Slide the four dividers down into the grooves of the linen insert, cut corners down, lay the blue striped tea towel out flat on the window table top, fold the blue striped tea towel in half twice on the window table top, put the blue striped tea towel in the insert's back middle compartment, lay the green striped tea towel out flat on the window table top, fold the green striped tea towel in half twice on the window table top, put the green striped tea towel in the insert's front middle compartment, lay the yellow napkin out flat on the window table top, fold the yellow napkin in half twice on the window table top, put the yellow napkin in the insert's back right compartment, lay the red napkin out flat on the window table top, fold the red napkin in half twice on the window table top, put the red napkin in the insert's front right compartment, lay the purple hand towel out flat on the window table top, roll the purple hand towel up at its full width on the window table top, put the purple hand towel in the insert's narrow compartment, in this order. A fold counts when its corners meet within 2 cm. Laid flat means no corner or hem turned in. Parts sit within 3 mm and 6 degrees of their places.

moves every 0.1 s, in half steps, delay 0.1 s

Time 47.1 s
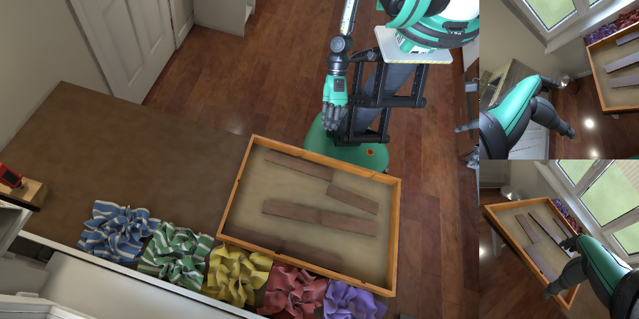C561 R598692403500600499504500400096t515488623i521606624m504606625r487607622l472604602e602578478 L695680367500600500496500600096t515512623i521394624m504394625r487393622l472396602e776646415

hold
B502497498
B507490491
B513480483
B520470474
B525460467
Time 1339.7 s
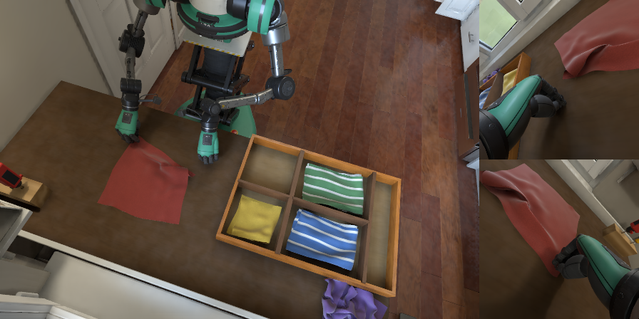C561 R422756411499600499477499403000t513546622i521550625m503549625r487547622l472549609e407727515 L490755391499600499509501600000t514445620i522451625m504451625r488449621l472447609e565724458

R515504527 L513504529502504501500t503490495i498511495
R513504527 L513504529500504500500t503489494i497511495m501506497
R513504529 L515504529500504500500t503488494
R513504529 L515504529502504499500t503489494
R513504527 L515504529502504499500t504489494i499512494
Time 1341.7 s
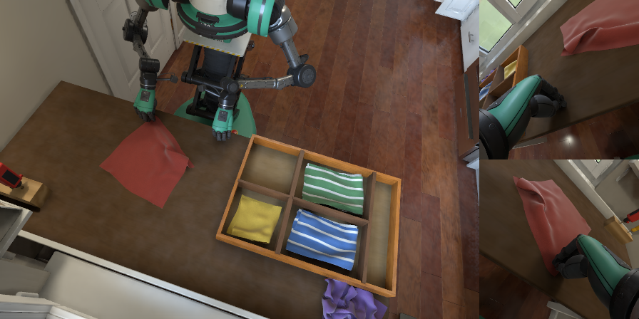C561 R435756438499600499477499403000t513546622i521550625m504549625r487547622l472549609e407730537 L503755419499600499523501597000t514444618i522454624m504452624r488449621l472447609e588721473

R505504512 L506504514502502501500
R504504507
hold
L501504502
hold
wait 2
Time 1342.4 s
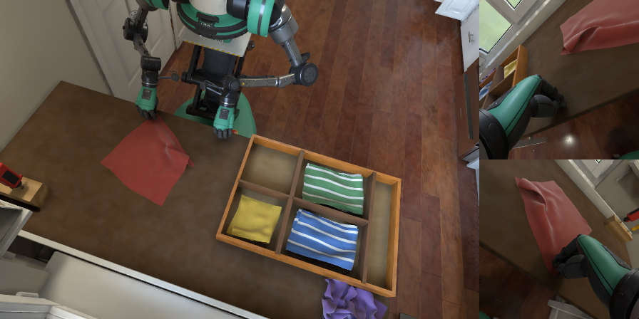C561 R436756440499600499477499403000t513546622i521550625m504549625r487547622l472549609e407730539 L504755421499600500524501597000t514444618i522454624m504452624r488449621l472447609e590720475

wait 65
L500490500
L502480501
L500472500
L500474500
L500482500
hold
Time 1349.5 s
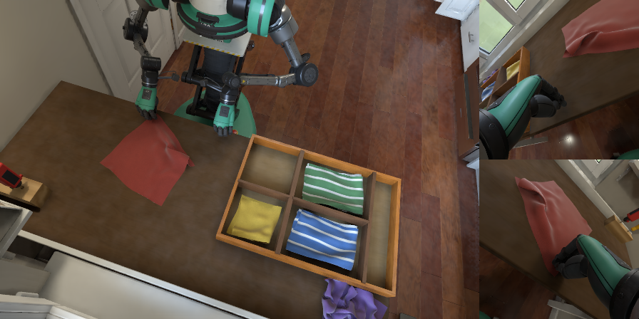C561 R436756440499600499477499403000t513546622i521550625m503549625r487547622l472549609e407730539 L504751421499600500524500597000t514444618i522454624m504452624r488449621l472447609e590720473

hold
L500500500
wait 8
L493498490501500498500
L485498479499498498500
L476496468499498496500
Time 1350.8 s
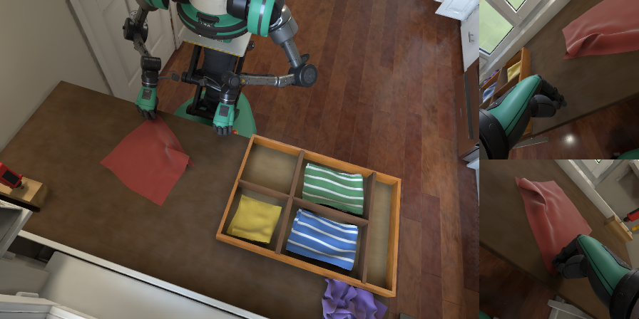C561 R436756440499600499477499403000t513546622i521550625m503549625r487547622l472549609e407730539 L504750420500600500524500597000t514444618i522454624m504452624r488449621l472447609e589720473

L471496463500496494500
L463496454500496494500
L459494447498494493500
L458492444498494493500
L460492445498496493500
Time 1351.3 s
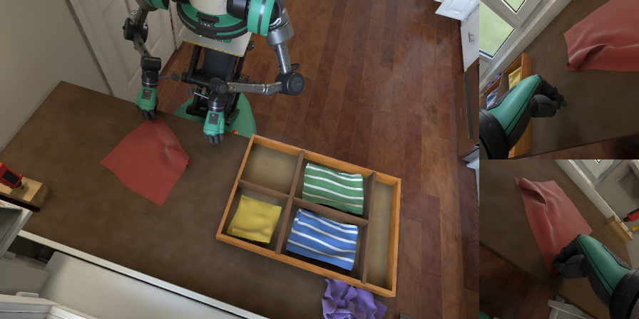C561 R436756440499600499477499403000t513546622i521550625m503549625r487547622l472549609e407730539 L495749408506600499520500598000t514444618i522454624m504452624r488449621l472447609e576724465

L459494447498496493500
L461494445496496493500
L460498445498496493500
L459504447499496496500e449484467
L464510452
